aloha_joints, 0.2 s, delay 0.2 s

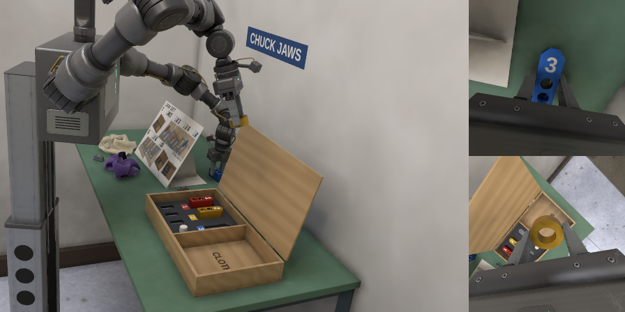R joints 140 29 -118 115 -73 19 5, 521 -236 508, 33 -8 -94, -23 -97 0, 53. L joints 72 40 -110 56 -63 -2 48, 530 497 32, -8 15 -98, 88 47 0, 35. Torso joints 924. Base. Camera 389 -1510 880, 10 93 -35, 99 -6 12
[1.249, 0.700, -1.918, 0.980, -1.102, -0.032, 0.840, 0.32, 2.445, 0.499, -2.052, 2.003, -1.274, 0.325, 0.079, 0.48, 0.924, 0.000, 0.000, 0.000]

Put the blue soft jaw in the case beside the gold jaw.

[1.297, 0.736, -1.903, 1.055, -1.154, -0.050, 0.863, 0.00, 2.447, 0.500, -2.050, 2.006, -1.275, 0.326, 0.081, 0.39, 0.924, 0.000, 0.000, 0.000]
